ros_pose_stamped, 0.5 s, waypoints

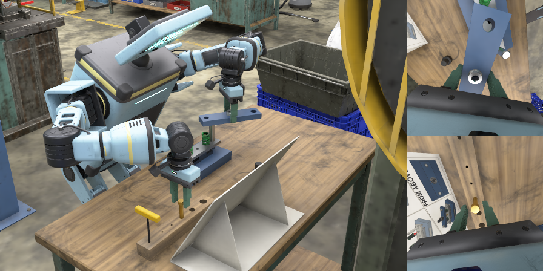R 518 -294 102, 0 -1 -100, -100 6 0, 35. L 432 114 195, 0 0 -100, -79 62 0, 54. Base. Camera 1266 -1248 940, -51 73 -46, 82 57 -1
right_pose: {position: {x: 0.5184, y: -0.2944, z: 0.1023}, orientation: {x: 0.686, y: -0.727, z: 0.001, w: 0.004}}
right_gripper: {position: 0.0347}
left_pose: {position: {x: 0.4323, y: 0.1137, z: 0.1948}, orientation: {x: 0.438, y: -0.899, z: 0.002, w: 0.000}}
left_gripper: {position: 0.0539}
base: {forward: 0.0000, left: 0.0000, turn_left: 0.000}

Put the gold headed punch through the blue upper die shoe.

right_pose: {position: {x: 0.5177, y: -0.2944, z: 0.1034}, orientation: {x: 0.686, y: -0.727, z: 0.002, w: 0.003}}
right_gripper: {position: 0.0446}
left_pose: {position: {x: 0.3471, y: 0.0333, z: 0.1936}, orientation: {x: 0.682, y: -0.731, z: 0.001, w: 0.001}}
left_gripper: {position: 0.0439}
